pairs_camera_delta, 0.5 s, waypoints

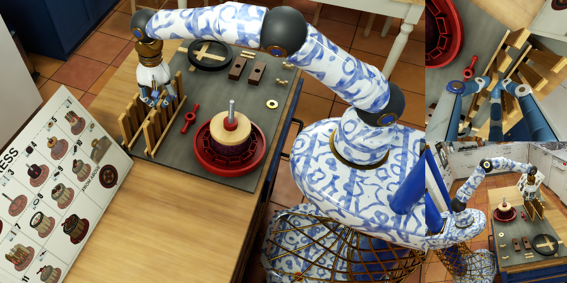R -156 -113 1099, -1 62 79, -94 -28 21, 6, tips 0 -20 146, 6 3 147, -5 3 147. Base. Camera 938, 0 -62 -79

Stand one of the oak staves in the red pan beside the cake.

position x=+0 y=-5 z=-7 rotation rx=-0.3 ry=+0.1 rz=-0.4 grip=+19 thumb thumb_x=+0 thumb_y=+25 thumb_z=-13 index index_x=-30 index_y=-17 index_z=-27 middle middle_x=+30 middle_y=-17 middle_z=-27 | base forward=+0 left=+0 turn_left=+0.0
